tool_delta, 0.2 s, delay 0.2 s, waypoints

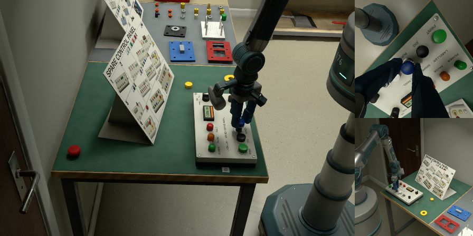R 228 828 976, 0 100 0, -87 0 -50, 28. Base. Camera 911, 3 64 77, 100 -4 0

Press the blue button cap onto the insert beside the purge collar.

R498499509500500500472 B499500500
